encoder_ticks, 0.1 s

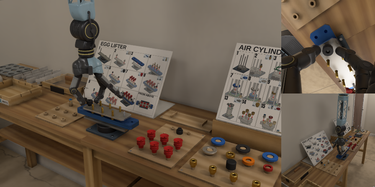R joints -10 71 -1 106 23 4 24, 612 85 897, 0 0 -100, 80 -61 0, 33, tips 0 -29 176, 30 120 161, 0 27 178, -30 121 160. Torso joints 867. Base. Camera -279 -722 1381, 79 50 -36, 53 -85 -1
1935,2853,2032,3251,2310,2088,2319,33,0,-29,176,30,120,161,0,27,178,-30,121,160,867,0,0,2048

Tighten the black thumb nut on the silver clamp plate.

1939,2851,2036,3253,2261,2087,2268,33,0,-29,176,30,124,158,0,28,178,-30,125,157,867,0,0,2048
